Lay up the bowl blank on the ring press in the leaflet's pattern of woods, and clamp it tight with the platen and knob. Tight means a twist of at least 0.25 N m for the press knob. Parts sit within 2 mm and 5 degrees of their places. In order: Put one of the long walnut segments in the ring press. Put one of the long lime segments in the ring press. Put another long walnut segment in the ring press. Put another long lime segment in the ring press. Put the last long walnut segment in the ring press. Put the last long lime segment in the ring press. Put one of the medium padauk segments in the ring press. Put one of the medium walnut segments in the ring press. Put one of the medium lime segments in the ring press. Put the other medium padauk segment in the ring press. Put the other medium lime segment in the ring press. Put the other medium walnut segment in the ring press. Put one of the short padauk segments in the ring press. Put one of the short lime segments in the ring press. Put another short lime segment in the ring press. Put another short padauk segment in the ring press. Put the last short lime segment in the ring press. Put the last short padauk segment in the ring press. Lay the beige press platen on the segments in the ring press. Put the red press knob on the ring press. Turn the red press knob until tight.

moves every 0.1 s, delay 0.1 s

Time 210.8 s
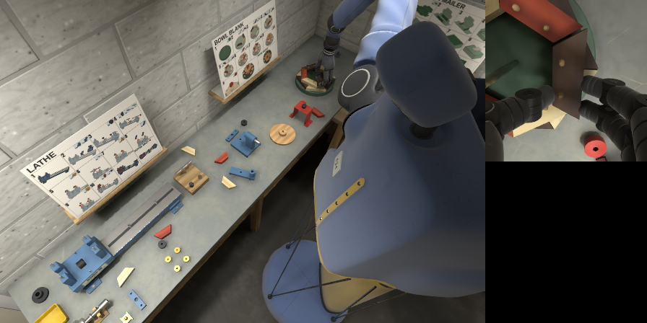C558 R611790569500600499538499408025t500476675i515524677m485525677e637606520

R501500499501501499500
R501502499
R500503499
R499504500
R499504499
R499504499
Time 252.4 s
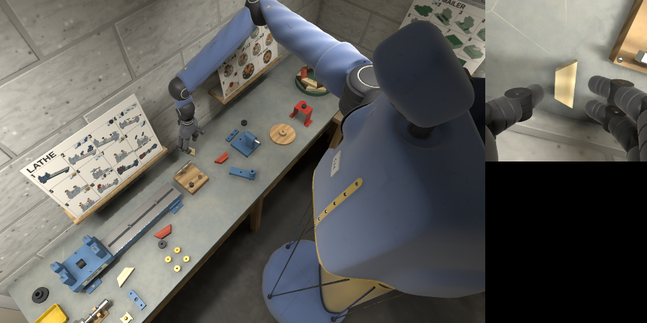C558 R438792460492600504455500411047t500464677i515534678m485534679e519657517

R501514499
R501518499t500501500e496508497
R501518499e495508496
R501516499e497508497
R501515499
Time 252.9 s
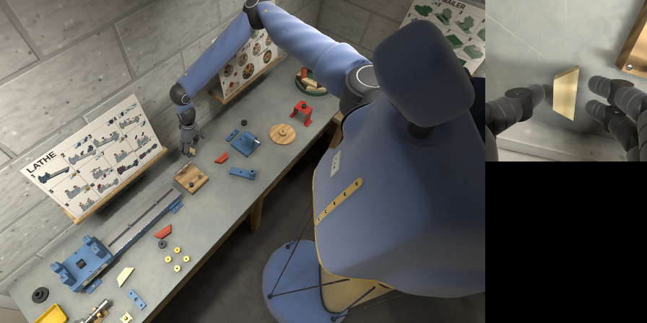C558 R438800460493600504455501411046t500465677i515534678m485534679e517660516

R501513499
R501510498
R501507499
hold
hold
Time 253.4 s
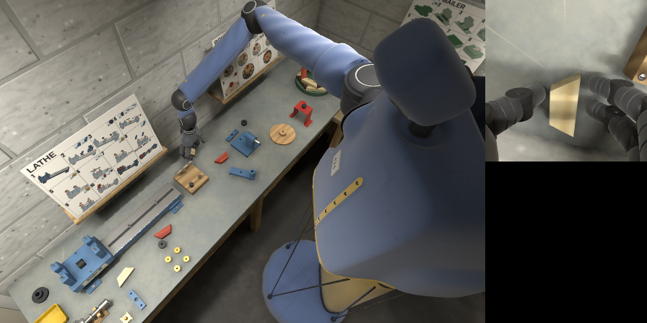C558 R438808460493600504455500411046t500465677i515534678m485534679e516664515

Rt500504500i500496500m500495500
R501500499t500512500i500488500m500488500
Rt500507498i500494498m500494498
Rt500517494i500485496m500486495
Rt500526489i500478493m500479492
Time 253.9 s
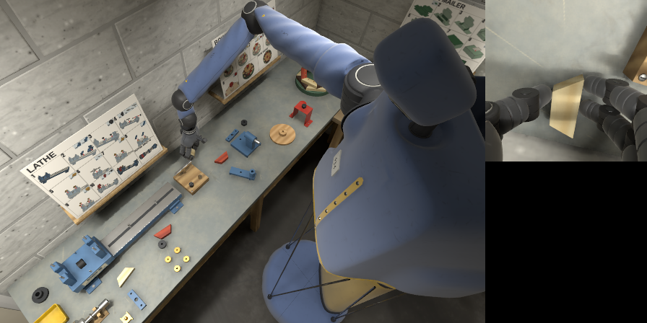C558 R438808460492600504455500411030t500473676i515527678m485526678e516664515

R501498499t500528488i500477492m500477492
Ri500477493
Rt500526489
hold
hold
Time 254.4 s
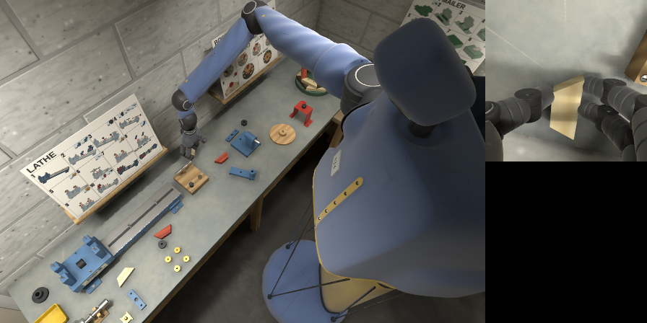C558 R438808460492600504455500411025t500476675i515525677m485523677e516664515

R501493499
R501487499
R501480500
R503474501500501500500
R508469501500502500500e511486508
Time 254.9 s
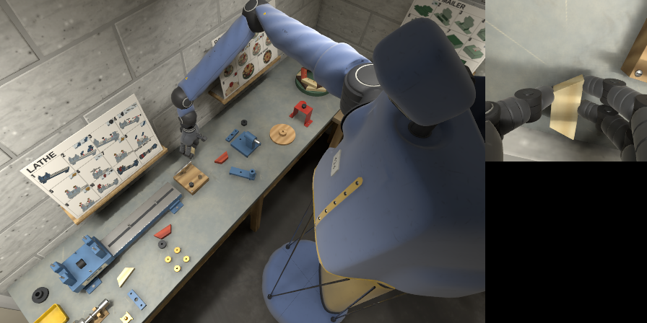C558 R438803460492600504455500411025t500476675i515525677m485523677e517662516

R515467502500503500500e515484510
R527469503499506499500e524487514
R539470505499509499500e535490518
R545472507499511499500e540490519
R549476509499513499500
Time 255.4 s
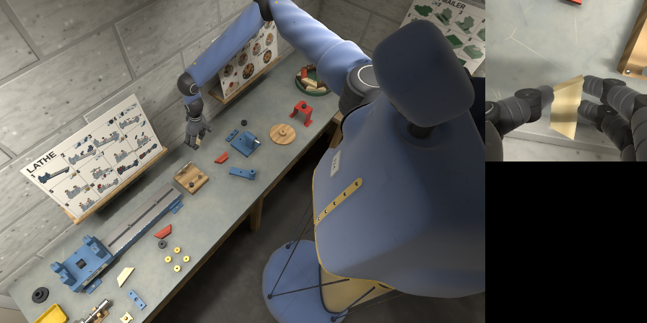C558 R452785463492600504445499417025t500476675i515525677m485523677e534653525

R551480511499515498500
R550481512498517498500
R549484512498518499500
R549486514499519499500e552496512
R548488516499519499500e552496509
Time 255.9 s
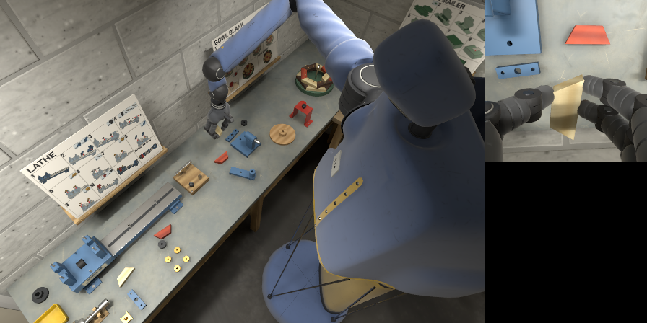C558 R477776469494600503424497435025t500476675i515525677m485523677e557652533

R546490519499519499500e555498507
R545494524499519498500e559501505
R543495528499519498500
R542497531499518499500
R541498533499518499500
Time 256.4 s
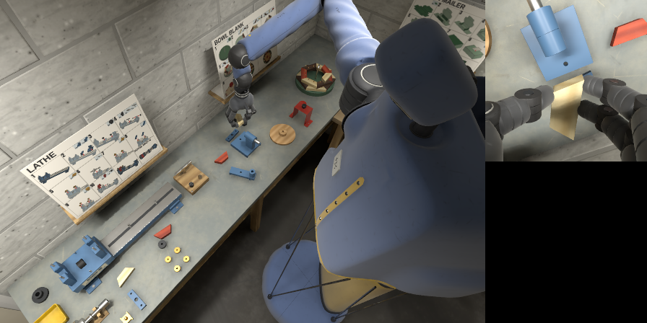C558 R501772481497600502406498466025t500476675i515525677m485523677e588651536

R541498534499519499500
R540499535500519499500e559502491
R540499536500518499500
R540499536500518499500i500477491m500479493
R541500536500518499500
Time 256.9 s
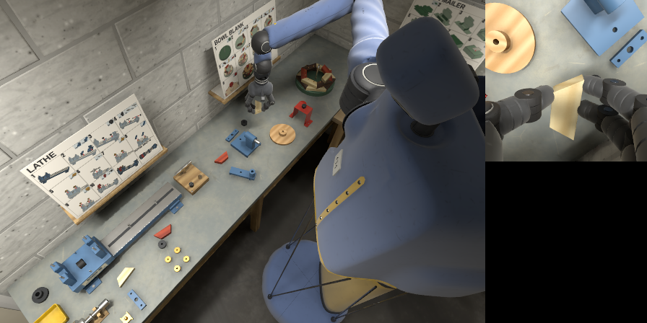C558 R523772501498600501400498501025t500476675i515525677m485523677e620651533

R539500536500517499500
R539499537500518499500e542501484
R539499537500519499500e539502484
R539499537500518499500e535500484
R538499537501518499500e530500485
